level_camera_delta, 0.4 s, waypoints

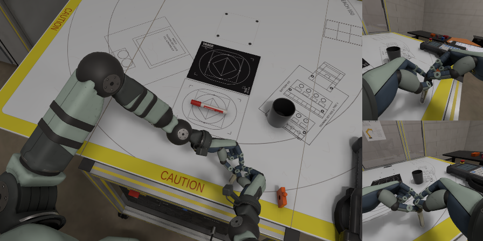R 168 802 281, -33 57 76, 91 -1 41, 0, tips 15 31 104, 16 38 104, 6 37 60, -8 34 53. L 161 817 292, 47 58 -66, -81 -1 -59, 7, tips 13 -25 104, 13 -52 106, 6 -37 55, -9 -36 48. Camera 944, 0 88 48, 100 0 0

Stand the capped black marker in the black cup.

R502492495498500500500t499513495i501491495m500500497r500500498 L501500500500500500493t502494498i501507498m500500501r500500500
